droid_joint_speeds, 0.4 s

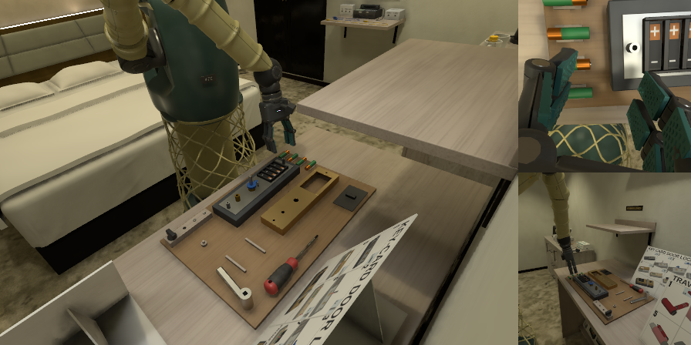R joints 130 2 48 123 -84 -42 103, 553 115 91, 22 2 -98, 7 -100 -1, 61. Torso joints 605. Base. Camera 1304 -264 620, -74 29 -61, 42 90 -9

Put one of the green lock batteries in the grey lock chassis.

[-0.12, -0.17, -0.03, 0.02, -0.47, 0.16, -0.15, 0.46, 0.002, 0.000, 0.000, 0.000]
